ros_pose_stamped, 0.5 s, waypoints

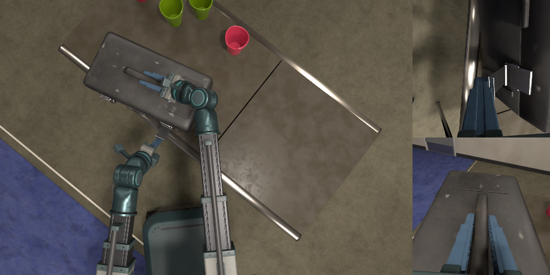R 840 0 199, 46 76 -46, 85 -52 0, 22. L 639 -8 106, 44 -28 -85, 73 -45 52, 0. Camera 563 -171 1178, 6 0 -100, -11 -99 0
right_pose: {position: {x: 0.8397, y: -0.0001, z: 0.1989}, orientation: {x: -0.744, y: -0.419, z: -0.454, w: 0.253}}
right_gripper: {position: 0.0217}
left_pose: {position: {x: 0.6393, y: -0.0078, z: 0.1055}, orientation: {x: 0.840, y: 0.470, z: 0.131, w: 0.237}}
left_gripper: {position: 0.0000}

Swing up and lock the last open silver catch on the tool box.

right_pose: {position: {x: 0.8381, y: -0.0001, z: 0.1988}, orientation: {x: -0.746, y: -0.415, z: -0.455, w: 0.252}}
right_gripper: {position: 0.0005}
left_pose: {position: {x: 0.6657, y: -0.0246, z: 0.1370}, orientation: {x: 0.811, y: 0.453, z: 0.181, w: 0.325}}
